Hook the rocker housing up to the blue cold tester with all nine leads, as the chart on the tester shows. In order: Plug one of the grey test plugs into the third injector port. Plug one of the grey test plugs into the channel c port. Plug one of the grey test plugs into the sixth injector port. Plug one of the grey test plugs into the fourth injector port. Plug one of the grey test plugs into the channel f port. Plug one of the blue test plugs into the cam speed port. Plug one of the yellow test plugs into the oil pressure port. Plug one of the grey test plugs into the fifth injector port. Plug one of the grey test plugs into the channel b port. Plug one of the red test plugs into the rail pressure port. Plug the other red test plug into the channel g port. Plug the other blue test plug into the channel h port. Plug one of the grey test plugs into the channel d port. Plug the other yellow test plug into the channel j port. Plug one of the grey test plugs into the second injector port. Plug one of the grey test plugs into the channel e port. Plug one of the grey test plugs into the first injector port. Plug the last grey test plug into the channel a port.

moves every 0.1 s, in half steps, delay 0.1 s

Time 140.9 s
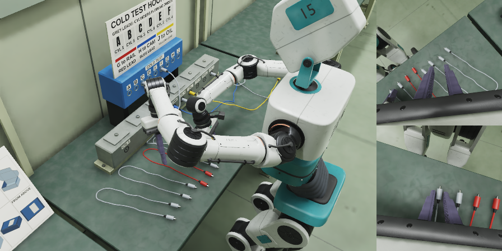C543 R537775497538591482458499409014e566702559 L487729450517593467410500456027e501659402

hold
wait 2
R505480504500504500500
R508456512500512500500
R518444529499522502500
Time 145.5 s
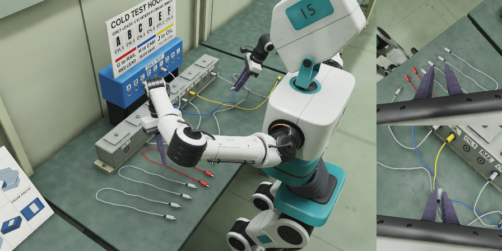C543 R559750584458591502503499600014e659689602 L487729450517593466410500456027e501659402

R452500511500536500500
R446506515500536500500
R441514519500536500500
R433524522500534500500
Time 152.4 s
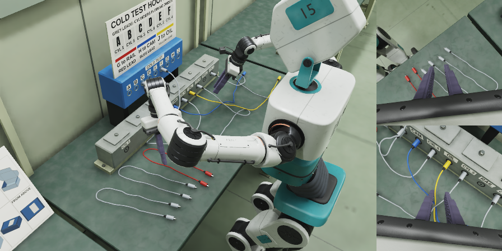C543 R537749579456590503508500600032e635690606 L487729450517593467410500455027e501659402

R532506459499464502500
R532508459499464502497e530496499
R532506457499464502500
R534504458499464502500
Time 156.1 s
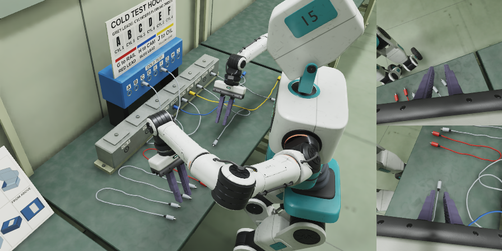C543 R538756528478587457410499544023e608693609 L499729413526593473428500430027e528660372

R491538479
R491538479500502500500
R490538481500502500500
R492538482500502500500
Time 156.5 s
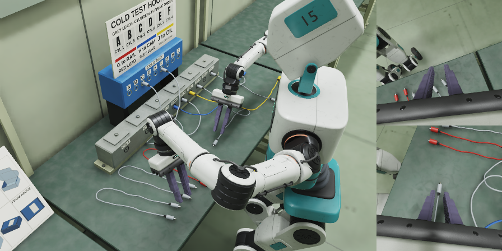C543 R536765523478588458411499545023e601697608 L499729413526593473428500430027e528660372

R490538481502502501500
R490538481
R492530484
R495518491
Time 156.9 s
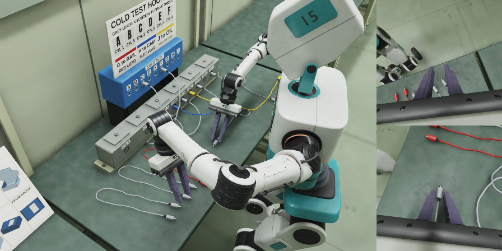C543 R534773519477588459411499546023e595701606 L499729413526593473428500430027e528660372

R498508495
hold
R500500500
hold
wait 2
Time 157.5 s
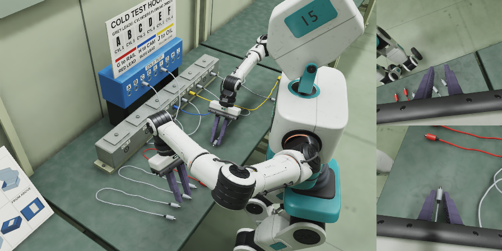C543 R534775518477588459411499546023e594703605 L499729413526593473428500430027e528660372

R500500500500500500478
hold
hold
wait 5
R499478502500504500500
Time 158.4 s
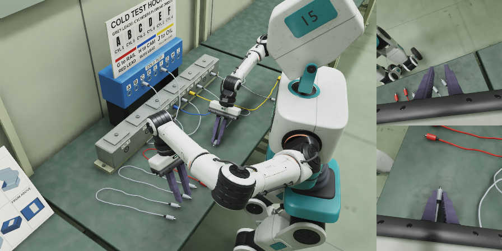C543 R534775518477588459411499546014e594703605 L499729413526593473428500430027e528660372

R499452504501508498500e500474504
R493432508501514498500e499466504
R483422510501522498500e497466503
R475428514501528498500
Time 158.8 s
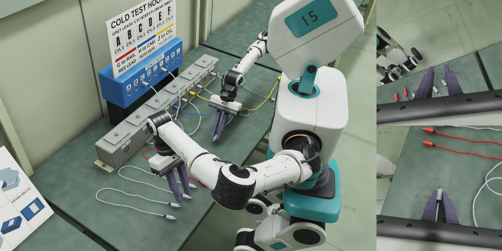C543 R532763519474589461416499554014e594696606 L499729413526593473428500430027e528660372

R468438515500532500500
R464442515500534500500
R464442515500534500500
R464444515500534500500
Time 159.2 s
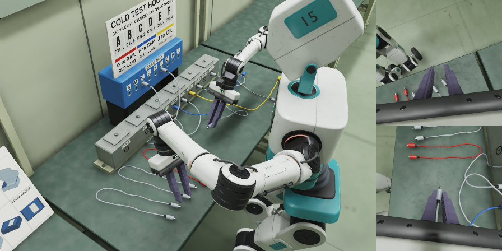C543 R526751523467589468429499571014e592692606 L499729413526593473428500430027e528660372

R463444517500534500500
R465446518500534500500
R465448518502536501500
R465448516502536501500
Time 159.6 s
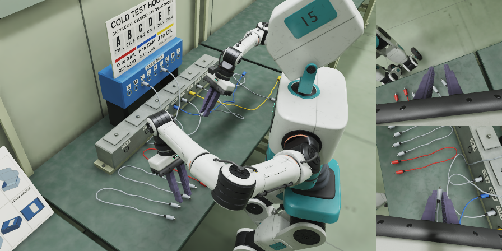C543 R518738527460589477450500587014e587687604 L499729413526593473428500430027e528660372

R464450514500534500500e471464482
R461460510500534500500
R458470509500534500500
R452476507499534502500
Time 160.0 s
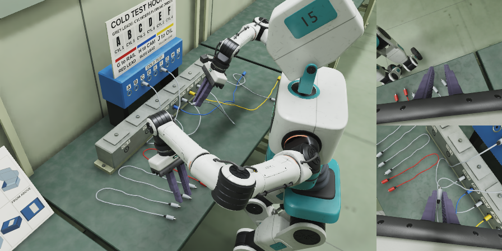C543 R510728530456589489475499597014e580680600 L499729413526593473428500430027e528660372

R448480507501534503500
R448482507502534501500
R448482505500534500500
R447482502499536502500
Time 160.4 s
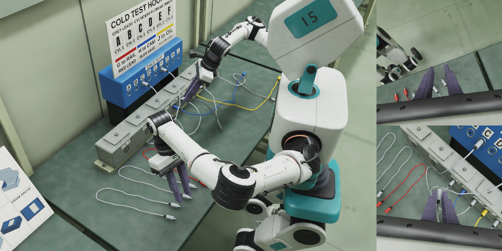C543 R499723531454589502501499600014e571676593 L499729413526593473428500430027e528660372

R447482502501536503500
R449480503502534501500
R448480505500534500500
R442486509499534502500e464482451
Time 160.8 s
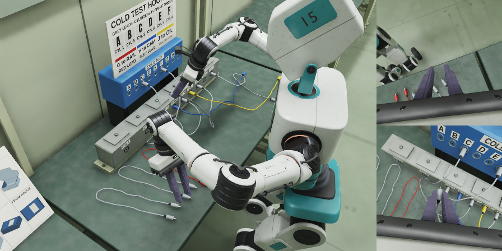C543 R488719532456589514528499596014e561672583 L499729413526593473428500430027e528660372

R435492512501532503500e465486447
R426502518501526503500e467498448
R420514522499518502500e468508450
R419522530499512502500
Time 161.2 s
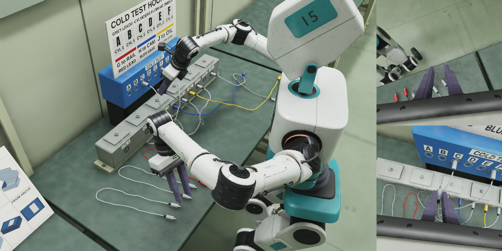C543 R474718535461589524551498586014e553670571 L499729413526593473428500430027e528660372

R426524535501508503500
R445518530
R464510520
R482504512
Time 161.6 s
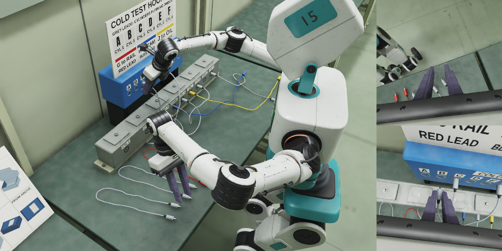C543 R459722542463589527557499582014e547673562 L499729413526593473428500430027e528660372

R494502504
R500500500500500500500
hold
hold
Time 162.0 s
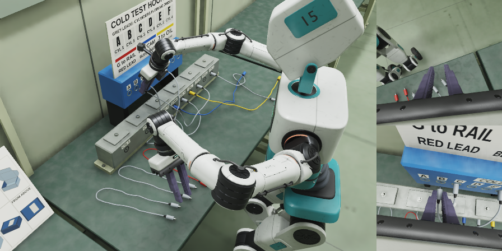C543 R456723543462589527557499582014e547674561 L499729413526593473428500430027e528660372

hold
hold
R494502504
R488504508499500497500
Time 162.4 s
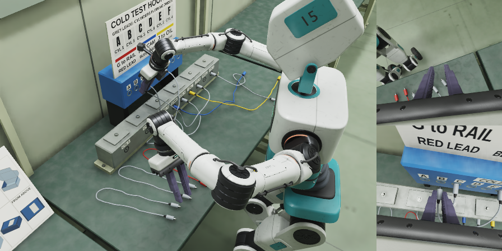C543 R456723543462589527557499582014e547674560 L499729413526593473428500430027e528660372

R488504508
R491502507
R493500506
R494500504
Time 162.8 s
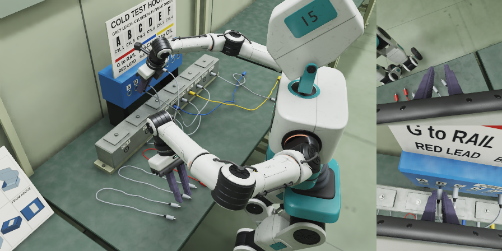C543 R454723545464589526557499582014e546674559 L499729413526593473428500430027e528660372

R494502504
R494500504
R493500506
R493500508
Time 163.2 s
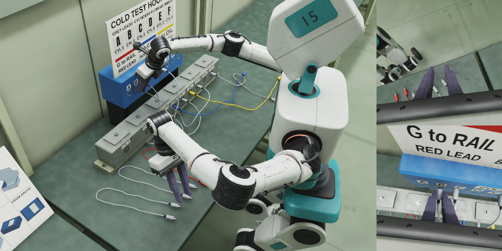C543 R453723545464589526556499583014e546675557 L499729413526593473428500430027e528660372

hold
hold
R493502508
R489504511
R487504512
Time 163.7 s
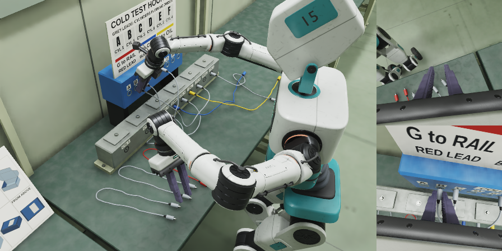C543 R453723545464590526556499583014e545675556 L500729413526593473428500430027e528660372

R487504512
R487504512
R489504511
R489504511
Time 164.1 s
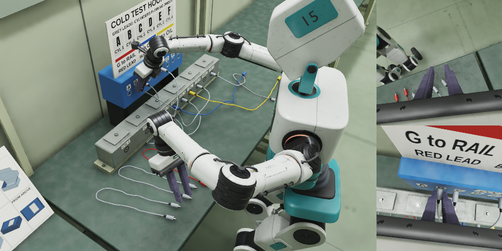C543 R452723546464590526556499583014e545675555 L500729413526593473428500430027e528660372

hold
R494504509
R498504506
R501504503
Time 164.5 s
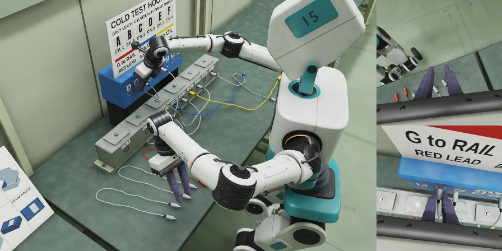C543 R452723546464589526556499583014e545675556 L500729413526593473428500430027e528660372

R504502500
hold
hold
hold
R504502500501500498514
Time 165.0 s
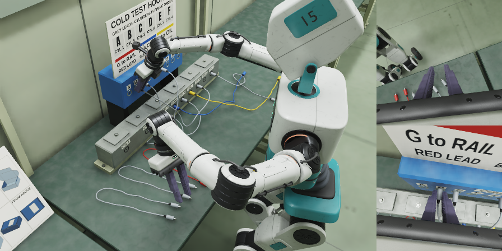C543 R452723546463589527556499583014e545675557 L499729413526593473428500430027e528660372

hold
hold
hold
hold
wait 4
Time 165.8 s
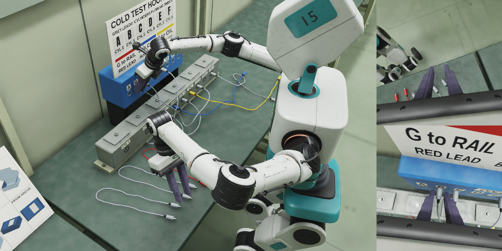C543 R452723546463589527556498583028e546675557 L499729413526593473428500430027e528660372

hold
hold
hold
R509480493
R519460484
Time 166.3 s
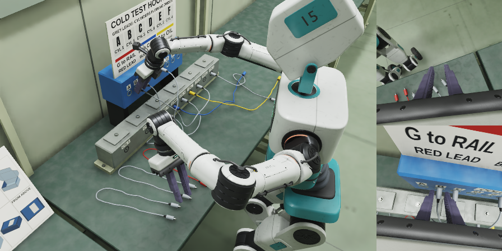C543 R453723546464589527556498583028e545675557 L499729413526593473428500430027e528660372

R532448474498492499500e516466519
R539450462498480499500
R540470460500472500500
R536496459499466497500
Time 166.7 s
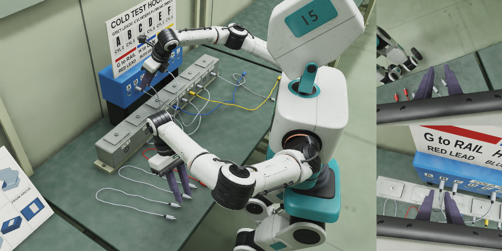C543 R460712539461589523548499588028e548669561 L499729413526593473428500430027e528660372

R536508459499464497500
R536510459499464497500
R536510459499464497500
R536510459499464497500
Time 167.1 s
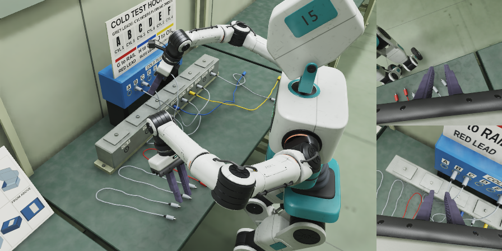C543 R468714530457590511522498597028e552670569 L499729413526593473428500430027e528660372

R536510459499464497500
R536510459501464498500e510504517
R537508457501464498500
R536506459499464497500
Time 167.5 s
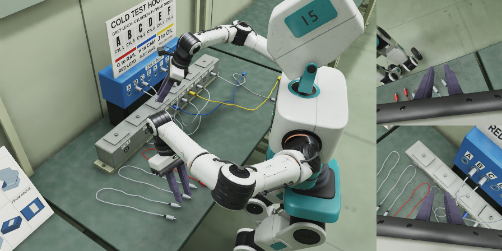C543 R477716519456590498491498600028e555672575 L499729413526593473428500430027e528660372

R533510461499464497500
R529514464499464497500
R526516467499464497500
R524518473500464500500
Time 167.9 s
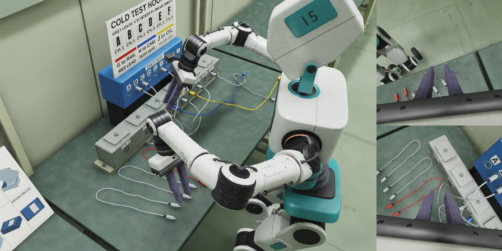C543 R483718512459590487467499594028e556675577 L499729413526593473428500430027e528660372

R523520475500464500500
R521518474500464500500
R519518473501464498500
R519520475501466498500e499512502
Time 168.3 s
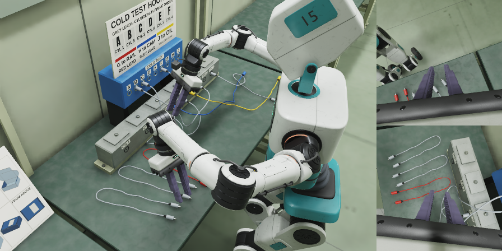C543 R488722506464591477442498582028e556679579 L499729413526593473428500430027e528660372

R519522475500466500500e499512502
R521522476500464500500
R521520476500464500500
R521518476500464500500
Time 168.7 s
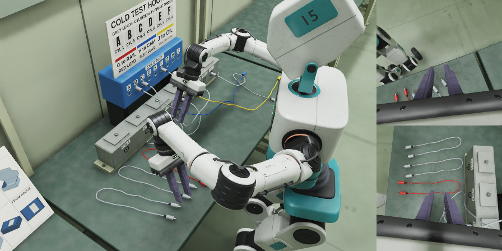C543 R492727500472591468422498563028e556682579 L499729413526593473428500430027e528660372

R522520477501464498500
R522520477501464498500
R522520477500464500500
R522520477500464500500
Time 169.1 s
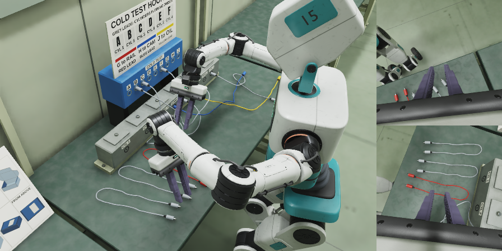C543 R497731495483591462408499539028e554686577 L499729413526593473428500430027e528660372

R522520477500464500500
R522520477500464500500
R522520479500464500500
R522520479501464498500e490506483
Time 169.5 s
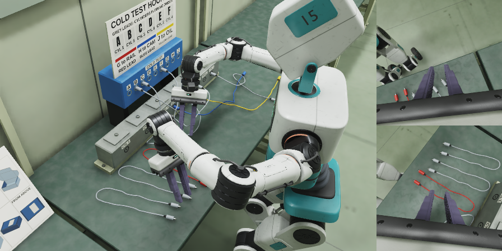C543 R502736489495591459400498509028e552691574 L499729413526593473428500430027e528660372

R521520480501466498500
R518520481500466500500
R517520485500464500500
R516520487500464500505
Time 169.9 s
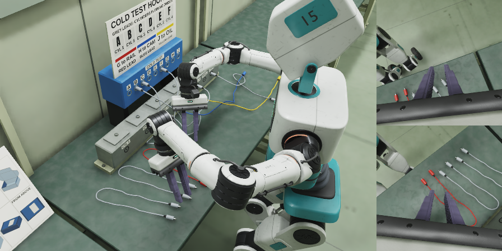C543 R506740485505591459401499485028e550693570 L499729413526593473428500430027e528660372

R514520486500464500500
R512520487500464500500
R512520487500464500500
R513522488500464500500
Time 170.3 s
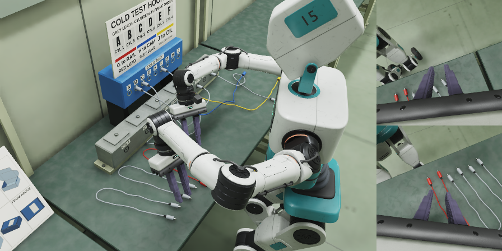C543 R509745483517591462409499458033e547695564 L499729413526593473428500430027e528660372

R513522490500466500500
R511522489500466500500
R511522489500464500500
R513522490500464500503e489500468
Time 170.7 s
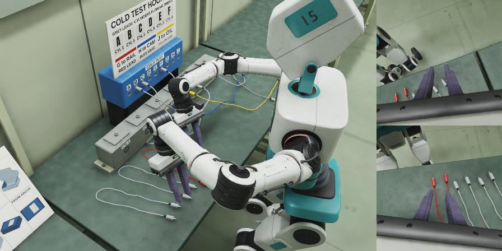C543 R512749480527591468424499435033e545698557 L499729413526593473428500430027e528660372

R513522490500464500500
R513520490500464500500
R511520489498464499500
R510522491500466500500
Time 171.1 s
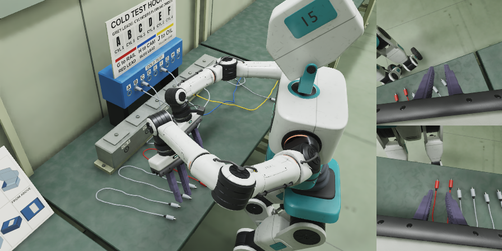C543 R515754478535591476445499416036e542699550 L499729413526593473428500430027e528660372

R509522493500466500496
R509520493500466500500
R507514494500474500500
R504510495499482502500
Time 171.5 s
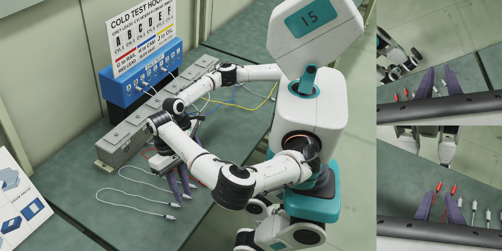C543 R517759476541590486469499405032e541700541 L499729413526593473428500430027e528660372

R503506497
R501502498500498500500
R500500500
hold
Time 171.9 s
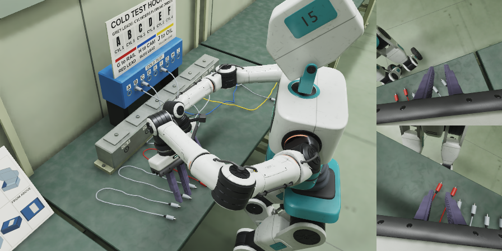C543 R518760476541590488474499403032e541701539 L499729413526593473428500430027e528660372

hold
hold
R504508500500508500491
R509518499500516500500
R513524501500522500500e507514535
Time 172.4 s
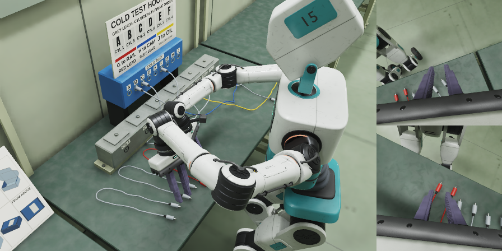C543 R519761476540590486470499405032e541701540 L499729413526593473428500430027e528660372

R514526502500528500500e510516541
R514530502500530500500e512522539
R515536500500528500500e514524536
R515540495500522500500
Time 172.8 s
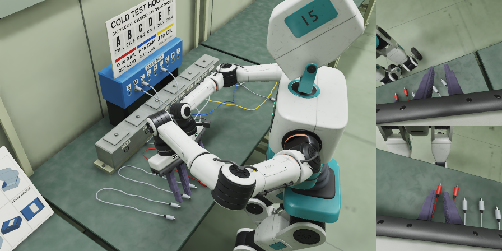C543 R522767476536591479451499413023e543705548 L499729413526593473428500430027e528660372

R516538493498514499500
R511528494500508500500
R509518495500502500500
R505510498
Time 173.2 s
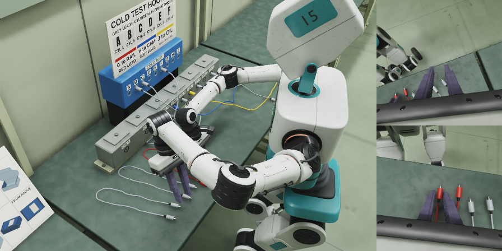C543 R524774474534591475443499418023e545710552 L499729413526593473428500430027e528660372

hold
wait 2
R499502502500500500478
hold
hold
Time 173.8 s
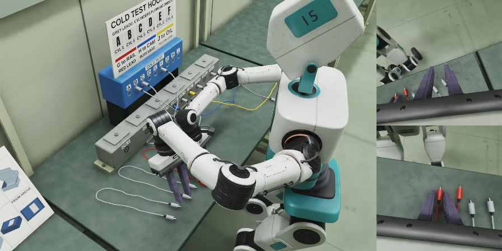C543 R525775474534590475443498418022e546711552 L499729413526593473428500430027e528660372

hold
hold
hold
R503480503500504500500
R506456511500510500500
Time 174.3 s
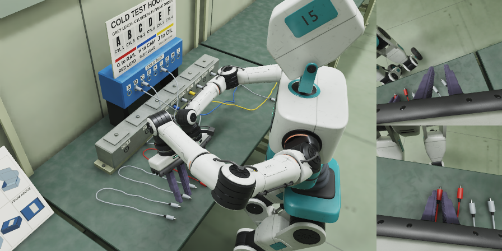C543 R525775475534590475443499418014e546711552 L499729413526593473428500430027e528660372

R517444528498520499500
R528446544499528497500
R534460555499534497500e536484586
R535476557501536498500
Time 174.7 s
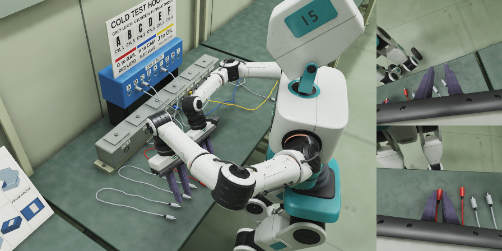C543 R528765480530590470432498427014e549708564 L499729413526593473428500430027e528660371

R537482558501536498500
R536484560499534497500
R535486562499534497500
R534488561501536498500
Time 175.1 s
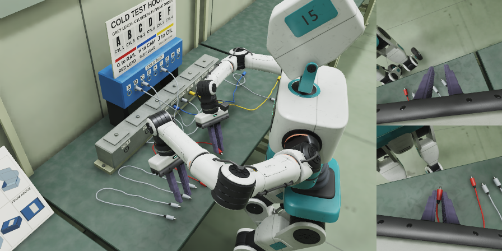C543 R536760494521590462414498449014e561706583 L499729413526593473428500430027e528660371

R532488558501536498500
R533486557501534498500
R532486558501534498500
R532486558500536500500e589476551
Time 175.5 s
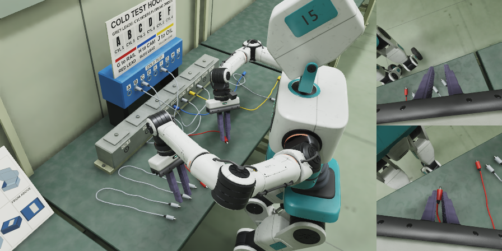C543 R543757507510590458403498474014e578704597 L499729413526593473428500430027e528660371

R534488561500536500500
R532488560501534498500
R526488558499534497500
R522490558501536498500
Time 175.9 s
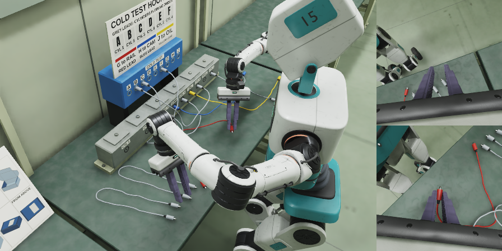C543 R550754520498590457400498502014e599699607 L499729413526593473428500430027e528660371

R516492556500536500500
R514494555500536500500
R514494557501536498500
R514494557501536498500
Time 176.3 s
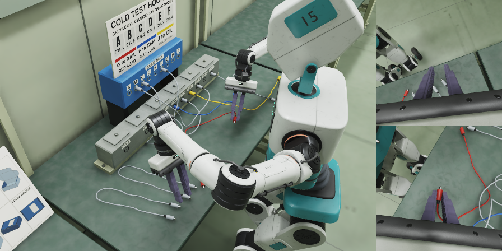C543 R554752533486590459404498529014e620694610 L499729413526593473428500430027e528660372

R512494556501534498500
R512492556500534500500
R511492558500536500500
R511494558500536500500
